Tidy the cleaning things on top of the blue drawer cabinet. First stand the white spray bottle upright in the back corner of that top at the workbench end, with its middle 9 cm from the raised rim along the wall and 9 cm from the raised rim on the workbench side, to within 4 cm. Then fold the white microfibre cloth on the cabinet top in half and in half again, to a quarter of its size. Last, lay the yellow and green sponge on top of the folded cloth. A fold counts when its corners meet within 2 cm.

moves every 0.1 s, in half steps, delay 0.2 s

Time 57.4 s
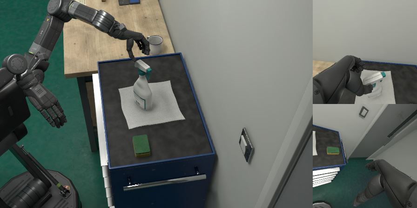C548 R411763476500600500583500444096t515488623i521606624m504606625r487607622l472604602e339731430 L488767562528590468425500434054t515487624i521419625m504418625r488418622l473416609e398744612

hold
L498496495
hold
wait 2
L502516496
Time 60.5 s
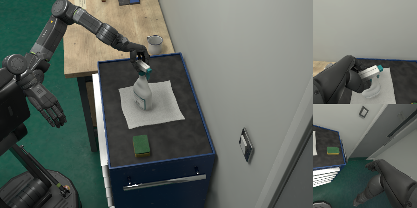C548 R411763476500600500583500444096t515488623i521606624m504606625r487607622l472604602e339731430 L490781559527591468423500436024t515477625i521440626m504436626r488440622l472439609e402749614

Lm500506500r500500499l500505500
Lm500505500l500505500
Lt500490498i500505498m500501499r500502499l501500500
Lt502476494i499511496m500503497r500502499l501499500
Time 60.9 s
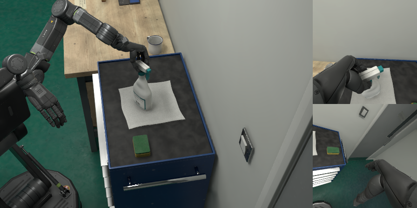C548 R411763476500600500583500444096t515488623i521606624m504606625r487607622l472604602e339731430 L490781559527591468423500436023t515478625i521439626m504442626r487442622l472445609e402749614

Lt503465488i499516494m500507496r500503499
Lt504463486i499517493m500510495r501505498l500501499
Li499518493m501512495r501505498l501503499
Lt503465487
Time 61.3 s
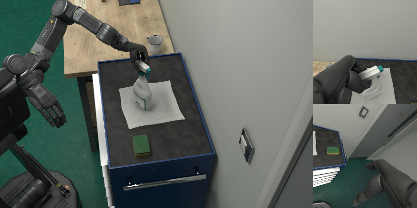C548 R411763476500600500583500444096t515488623i521606624m504606625r487607622l472604602e339731430 L490781559527591468423500436019t515475624i520441625m504440625r487442621l472444609e402749614

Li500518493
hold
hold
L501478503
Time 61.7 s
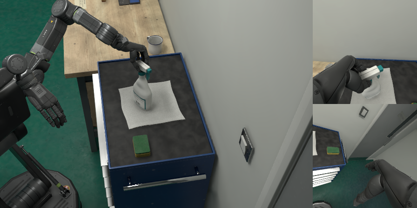C548 R411763476500600500583500444096t515488623i521606624m504606625r487607622l472604602e339731430 L490781559527591468423500436019t515475625i521442625m505440626r488442621l472445609e402749614

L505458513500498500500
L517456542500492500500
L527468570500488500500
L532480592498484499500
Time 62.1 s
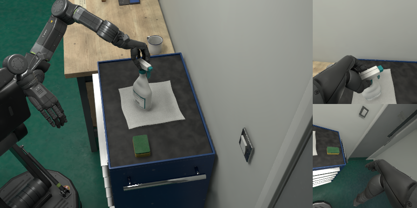C548 R411763476500600500583500444096t515488623i521606624m504606625r487607622l472604602e339731430 L492776563527591469424500435018t515475625i522441626m505442625r488442621l473447609e401748613

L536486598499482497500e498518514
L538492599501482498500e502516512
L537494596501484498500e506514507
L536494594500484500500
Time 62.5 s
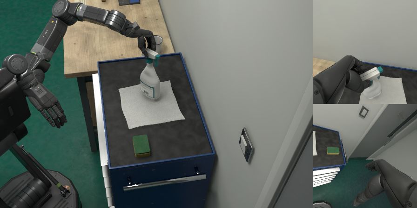C548 R411763476500600500583500444096t515488623i521606624m504606625r487607622l472604602e339731430 L500775582531591471432500427018t515475625i522441626m505442625r488442621l473447609e401752616

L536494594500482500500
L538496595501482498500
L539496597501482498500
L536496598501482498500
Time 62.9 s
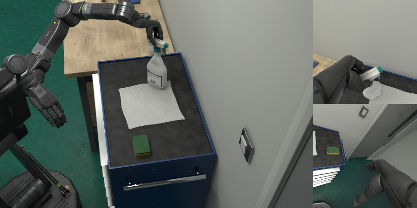C548 R411763476500600500583500444096t515488623i521606624m504606625r487607622l472604602e339731430 L508776601534591475441499419018t515475625i522441626m505442625r488442621l473447609e404754616

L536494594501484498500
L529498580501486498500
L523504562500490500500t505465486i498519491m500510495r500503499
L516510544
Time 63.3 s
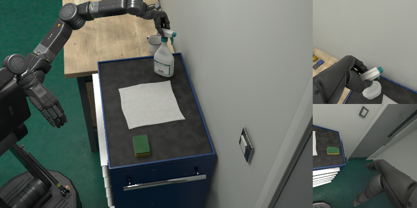C548 R411763476500600500583500444096t515488623i521606624m504606625r487607622l472604602e339731430 L516777621536591479450500413018t515475625i522441626m505442625r488442621l473447609e410756614

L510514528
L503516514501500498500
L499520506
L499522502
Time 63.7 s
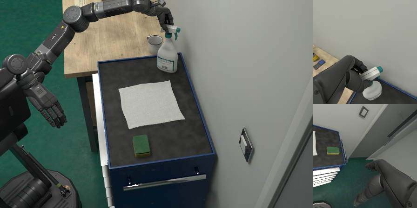C548 R410763475500600500583500444096t515488623i521606624m504606625r487607622l472604602e339731430 L519779627538590479451500413018t517474624i522441625m505442625r487443621l473447609e412758612

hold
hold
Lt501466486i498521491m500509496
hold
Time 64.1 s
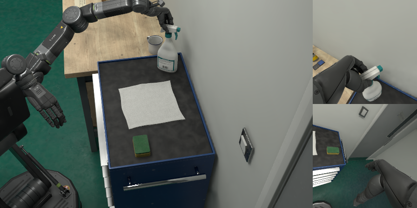C548 R410763476500600500583500444096t515488623i521606624m504606625r487607622l472604602e340731430 L519779627538590479451501413017t518474624i522441625m505442625r488444621l473447609e412759613

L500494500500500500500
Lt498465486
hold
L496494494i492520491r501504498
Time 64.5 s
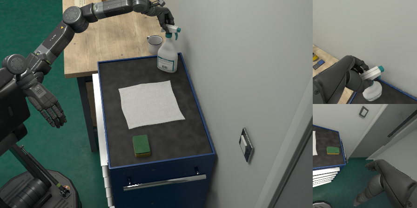C548 R411763476500600500583500444096t515488623i521606624m504606625r487607622l472604602e340731430 L520779628538590479451500413018t518475624i528442625m504442625r487442621l473447609e413759613

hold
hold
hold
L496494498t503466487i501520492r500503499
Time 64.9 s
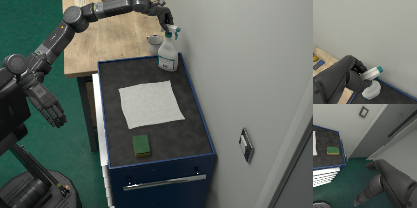C548 R411763476500600500583500444096t515488623i521606624m504606625r487607622l472604602e339731430 L519779628538590479451501413018t515474624i519441625m504442625r488443621l473447609e412758613

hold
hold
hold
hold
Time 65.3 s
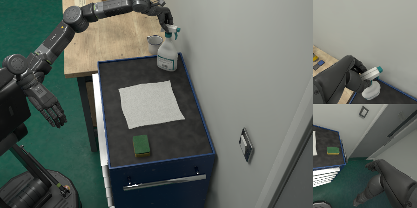C548 R411763476500600500583500444096t515488623i521606624m504606625r487607622l472604602e339731430 L519779628538590479451501413018t515474624i519441625m504442625r488442621l473447609e412758613

L496498498t501482495i500510496m500505498r500502500
Lt501500500i500501500m500501500r500501500
Lt500501500i500499500m500499500r500499500l500499500
Lt500501500i500498500m500498500r500498500l500498500
Lt500501500i500498500m500497500r500497500l500497500
Li500497500m500497500r500496500l500496500
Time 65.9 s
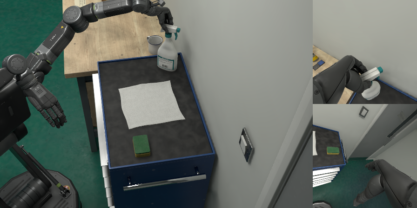C548 R411763476500600500583500444096t515488623i521606624m504606625r487607622l472604602e339731430 L519779628538590479451501413022t515477625i519439626m504440625r487442621l473446609e412759613

Lt500505499i500491500m500490500r500491500l500489500
L499498497t500508499i501487500m500487500r500487500l500481501
Lt500505500i501489500m500488500r500487500l499483501
Lt500501500l500489500
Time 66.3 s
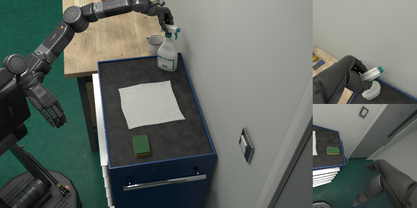C548 R411763476500600500583500444096t515488623i521606624m504606625r487607622l472604602e339731430 L519779628538590479451500413035t515481624i520431626m504431625r487433621l473434609e412759613

Li501498500m500498500l500495500
Lt500498500
L494488499501500503500t500503500i500496500m500496500r500496500l500495500
L487470505i500496500
L483452504501502503500
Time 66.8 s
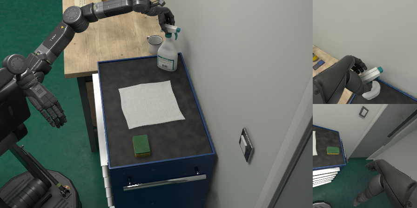C548 R411763476500600500583500444096t515488623i521606624m504606625r487607622l472604602e339731430 L519779628538590479451500413043t515483624i521425626m504425625r487424621l472422610e412758613

L482440497503508503500
L487448475508520506500l500499500
L492470449513536510500
L498488429519548512500
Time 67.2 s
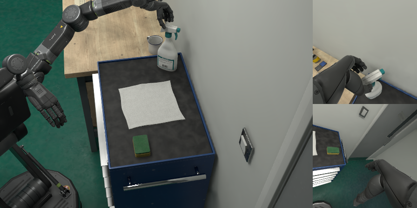C548 R411763476500600500583500444096t515488623i521606624m504606625r487607622l472604602e339731430 L517769628535591479448501414050t515486624i521421626m504421625r487421621l472419609e413754609

L498496423520552515500
L499496421520552515500
L497494420520552513500
L497494420520552513500
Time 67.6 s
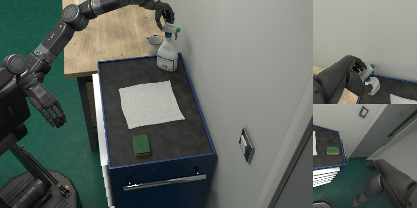C548 R411763476500600500583500444096t515488623i521606624m504606625r487607622l472604602e339731430 L515767613518597483421504439050t515486624i521421626m504421625r487421621l472418609e414752607

L496496422520552513500
L497498425518552514500
L497504431518552514500
L500532444515540511500t500495500i500505500m500505500r500505500l500504500
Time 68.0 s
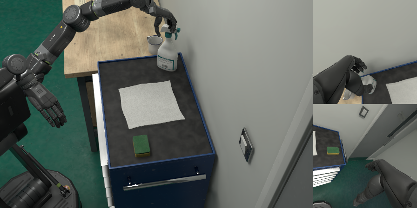C548 R411763476500600500583500444096t515488623i521606624m504606625r487607622l472604602e339731430 L515767600506599492406503467050t515486624i521421626m504421625r487421621l472418609e417750601

L504572465510518507500
L506606485503500503500t500495500i500506500m500505500l500504500
L508620501500490500500t500496500i500504500m500504500r500504500l500504500
L508626506498488499500t500496500m500503500l500504500
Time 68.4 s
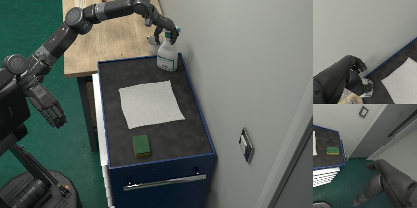C548 R411763476500600500583500444096t515488623i521606624m504606625r487607622l472604602e339731430 L515777591498600501401498489042t515482624i521425626m504425625r487425621l472422609e419754603

L508628506500488500500t500493499i500504499m500502499e500544530
L509626504500488500500t500499500i500501500m500501500
L508626506500488500500t500496499i500503499m500502499
L506618507500490500500t500502500i500499500m500500501
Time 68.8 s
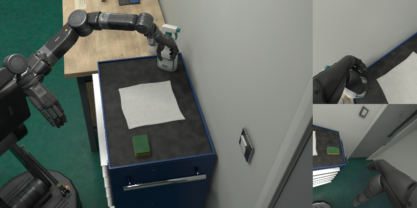C548 R411763476500600500583500444096t515488623i521606624m504606625r487607622l472604602e339731430 L517802592498600500402498481032t515476624i521430625m504428625r487428621l472426609e419763609

L505602509501494498500
L502588510t500502501
L502582512
L501562509
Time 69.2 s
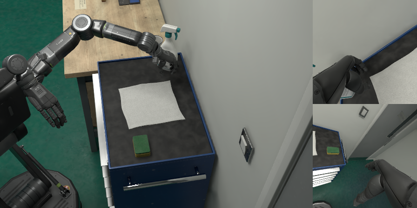C548 R411763476500600500583500444096t515488623i521606624m504606625r487607622l472604602e339731430 L519825593498600500403498475033t515477624i521430625m504428626r487428621l472426609e421770611

L498532504
L498506499
hold
hold
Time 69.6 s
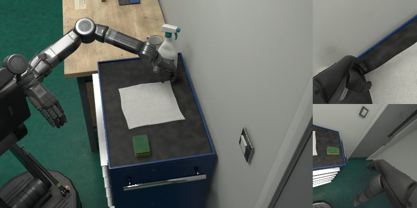C548 R411763476500600500583500444096t515488623i521606624m504606625r487607622l472604602e339731430 L520836595498600500403498475034t515478624i521429625m504428626r487428621l472426609e422773612

hold
L498496499
hold
L498494499
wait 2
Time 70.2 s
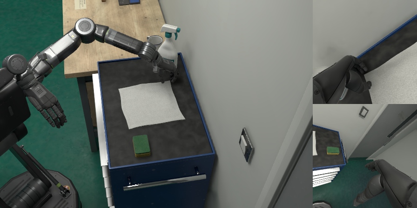C548 R411763476500600500583500444096t515488623i521606624m504606625r487607622l472604602e339731430 L520836595498600500403498475034t515478624i521429625m504428626r487428621l472426609e422773612

hold
L498498499
L501510498
L503520497499500497500
L502520496
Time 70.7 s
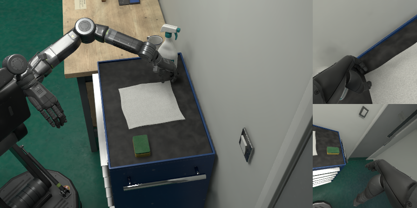C548 R411763476500600500583500444096t515488623i521606624m504606625r487607622l472604602e339731430 L520836595499600500403499475034t515478624i521429625m504428626r487428621l472426609e422773611

L499510497
L498508499
Lt501497500i500502500m500504499r500502500l500502500
L496508500t501495500i500504500m500506499r500504500l500505500
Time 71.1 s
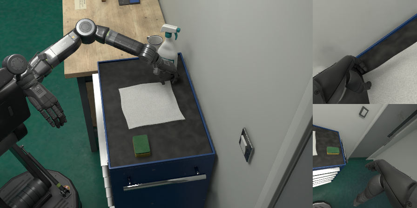C548 R410763476500600500583500444096t515488623i521606624m504606625r487607622l472604602e339731430 L520838595500600500403500475034t514478624i521429625m504428626r487428621l472426609e422774611

L494506499
L494506499t501495500i500504500m500505500r500504500l500505500
L494506499t501495500i500504500m500504500r500504500l500505500
L492506499i500504500m500504500r500504500l500506500
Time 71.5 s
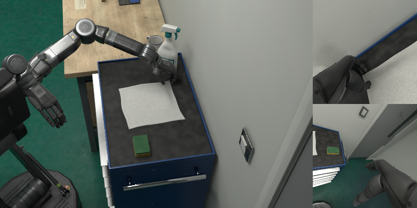C548 R411763476500600500583500444096t515488623i521606624m504606625r487607622l472604602e339731430 L520838595499600499403499475027t514475624i521433625m504434625r487432621l472430609e422774612

L492506499t501495500i500504500m500505500r500504500l500506500
L492506499t501495500i500504500r500504500l501506500
L492506499t501495500i500504500m500505500r500504500l501506500
L492506499t501495500i500504500m500505500r500504500l500506500
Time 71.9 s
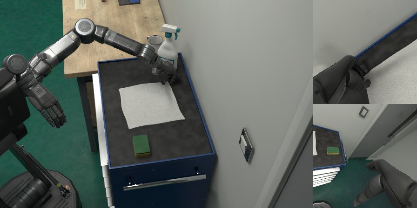C548 R411763476500600500583500444096t515488623i521606624m504606625r487607622l472604602e339731430 L519838594500600499403499475016t514470624i521438625m504440625r487437621l472438610e421775613

L492506499t501495500i500505500m500505500r500504500l500506500
L492506499t501495500i500505500m500505500r500504500l500506500
L492506499t501495500i500506500m500505500r500504500l500506500
L492506499t501495500i500507500m500506500r500504500l500505499
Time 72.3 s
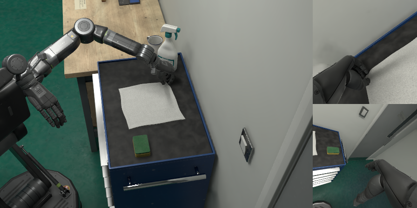C548 R411763476500600500583500444096t515488623i521606624m504606625r487607622l472604602e339731430 L517838594500600500403500475007t514466625i521442626m504445626r487442621l472446610e420775614

L492508499t501494500i500507499m500506500r500504500
L492508499t501494500i500509498m500506499r500504500
Li500508498r500504500
Lt502485495i499511496m501507497r500506500
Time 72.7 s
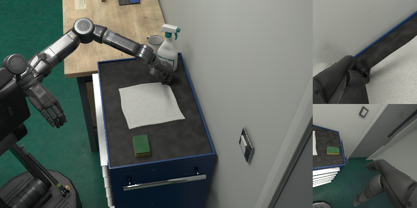C548 R411763476500600500583500444096t515488623i521606624m504606625r487607622l472604602e339731430 L517838594500600500403500475001t514463625i521446627m504449627r487447621l472451609e420775615

Lt503472488i498517493m501511494
Lt505463481i497521490m502514493
L498508499t505466482
L497504501
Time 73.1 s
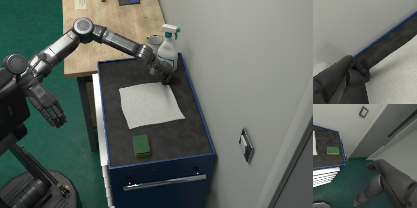C548 R410763476500600500583500444096t515488623i521606624m504606625r487607622l472604602e339731430 L516838594500600499403500475000t514459624i519452625m502450627r487453621l472451609e419776615

L497494501
L494480498
L488462486t506470484
L476446475
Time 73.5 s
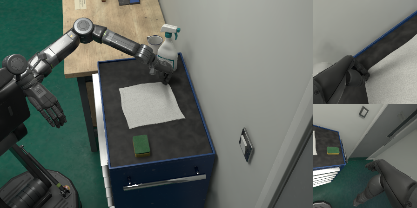C548 R411763476500600500583500444096t515488623i521606624m504606625r487607622l472604602e339731430 L516838594500600500403500475000t513455623i521452625m502451627r487453621l472451609e419775615

L460436466
L447432460
L435432459
L423440461501500498500e459480524
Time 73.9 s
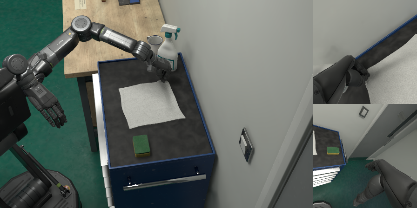C548 R411763476500600500583500444096t515488623i521606624m504606625r487607622l472604602e339731430 L511827589500600500403500475000t513455623i521452625m502451627r487453621l472451609e415773618

L409458468502500496500e445468527
L401480477503500493500e431460529
L397504486504500491500e423458528
L398520493505500489500
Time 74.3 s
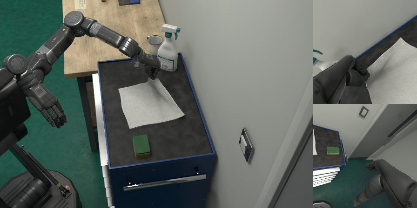C548 R411763476500600500583500444096t515488623i521606624m504606625r487607622l472604602e339731430 L496817582503600500403503475000t513455623i521452625m502451627r487453621l472451609e404768623

L399530498505498489500
L414528498502500490500
L451516498501500494500
hold
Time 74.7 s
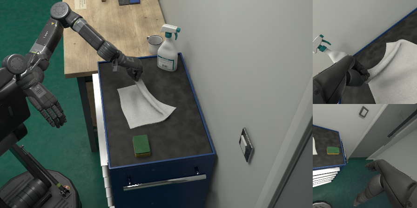C548 R411763476500600500583500444096t515488623i521606624m504606625r487607622l472604602e339731430 L476822581511599504404512475000t513455623i521452625m502451627r487453621l472451609e389760627

L501500498
L502500496501500503500
hold
hold
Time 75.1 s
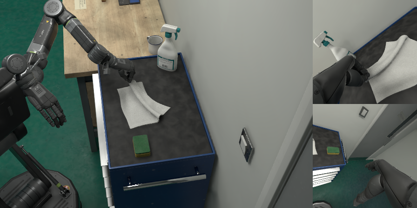C548 R411763476500600500583500444096t515488623i521606624m504606625r487607622l472604602e339731430 L472823581513599503404514475000t513455623i521452625m502451627r487453621l472451609e387759627

hold
hold
L501498498
L503500499
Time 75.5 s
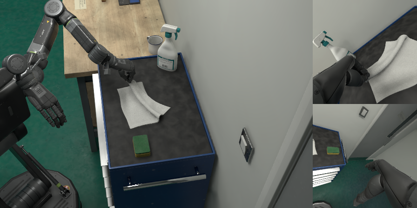C548 R410763476500600500583500444096t515488623i521606624m504606625r487607622l472604602e339731430 L472823581513599504404513475000t513455623i521452625m502451627r487453621l472451609e387759627

hold
hold
hold
L487518505502494490500
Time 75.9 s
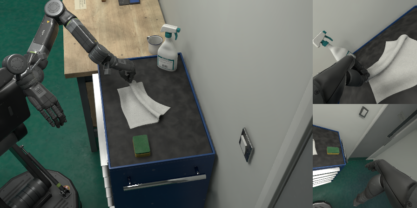C548 R411763476500600500583500444096t515488623i521606624m504606625r487607622l472604602e339731430 L473823581513599504404513475000t513455623i521452625m502451627r487453621l472451609e388759627

L475538513506488481500
L472544510506490481500
L481536503503496488500
L490534498501500494500
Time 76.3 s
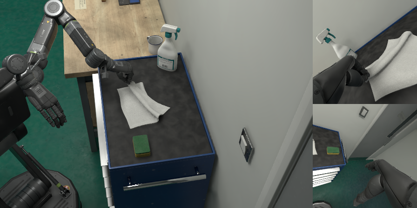C548 R411763476500600500583500444096t515488623i521606624m504606625r487607622l472604602e339731430 L469829584521597507407523471000t513455623i521452625m501451627r487453621l472451609e386760628

L494530498502500496500m504512493
L497518497t505481491i498510495m503506495r500495501l499496501
Lt503501499i500493501m502493498r499486501l499490501
L499500497t502516501i501485500m501486498r500485501l500484501
